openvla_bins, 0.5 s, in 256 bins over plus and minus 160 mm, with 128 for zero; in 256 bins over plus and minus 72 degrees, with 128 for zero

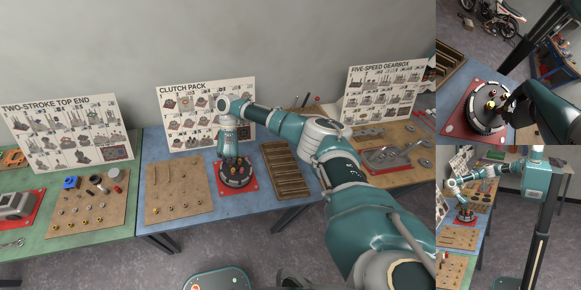R 53 60 735, 1 60 80, -1 80 -60, 1, tips 15 35 124, 17 58 126, 7 45 63, -10 43 56, -22 42 51. Base. Head -11 53. Camera 1528, 0 -60 -80

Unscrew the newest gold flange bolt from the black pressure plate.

128 128 127 129 189 210 23 127 120 129 126 137 129 128 128 128 128 127 128 128 128 128 128 128 128 128 128
